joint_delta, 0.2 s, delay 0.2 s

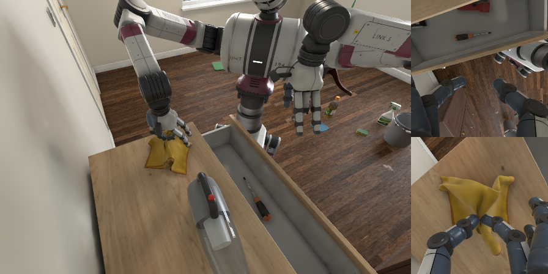R joints 127 35 50 93 -59 -81 -61, 523 -243 291, -15 -7 -99, -25 97 -4, 0, tips 0 -10 145, 23 78 145, 0 8 147, -23 77 145. L joints 123 36 90 106 -61 -100 97, 436 134 444, 0 0 -100, -91 -42 0, 40, tips 0 30 145, 23 -101 131, 0 -28 146, -23 -101 131. Torso joints 241. Camera 962 45 826, -65 -21 -73, -31 95 0

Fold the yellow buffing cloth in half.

R529443531428570390491500t500529482i500500500m500459469r500500500 L498500499500499501500501t500501499i500498498m500500500r500498498 T501
